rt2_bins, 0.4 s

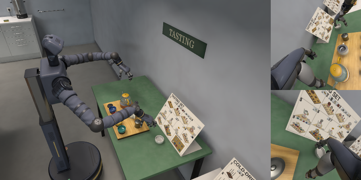R 625 -400 111, -1 1 -100, 95 -30 -1, 87, tips 15 -5 125, 24 98 126, 7 98 126, -10 41 66, -22 39 60. L 596 33 314, 0 0 -100, -71 71 0, 81, tips 15 1 125, 24 -95 126, 6 -95 125, -10 -41 66, -21 -39 59. Base. Camera 135 -1361 1186, 31 77 -56, 93 -37 0

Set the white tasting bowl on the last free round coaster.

0 166 72 113 128 128 108 23 128 128 128 128 128 128 128 128 128 128 128 128 128 128 128 128 128 128 128 128 128 39 128 128 128 128 128 128 128 128 128 128 128 128 128 128 128 128 128 128
